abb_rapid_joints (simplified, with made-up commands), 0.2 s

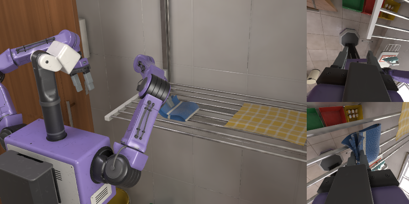R joints 137 6 47 69 -12 -131 87, 548 -163 1188, 0 -54 -84, 0 -84 54, 15. L joints 164 44 53 102 7 -111 84, 382 152 1285, 0 -26 -97, 0 -97 26, 60. Torso joints 766. Camera -668 -828 1847, 78 47 -42, 50 -86 -5
T_ROB_R: MoveAbsJ [137.1,6.0,47.0,69.5,-11.5,-130.9,86.6], v10, fine, tool0;
T_ROB_R: g_MoveTo 15.4;
T_ROB_L: MoveAbsJ [164.1,43.5,53.0,102.4,7.1,-110.7,84.0], v10, fine, tool0;
T_ROB_L: g_MoveTo 60.0;
Set_torso [766.3];

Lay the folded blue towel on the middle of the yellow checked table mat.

T_ROB_R: MoveAbsJ [137.5,7.1,47.6,68.0,-9.5,-131.3,85.2], v40, fine, tool0;
T_ROB_R: g_MoveTo 7.4;
T_ROB_L: MoveAbsJ [164.1,43.4,53.0,102.2,7.3,-110.9,84.1], v10, fine, tool0;
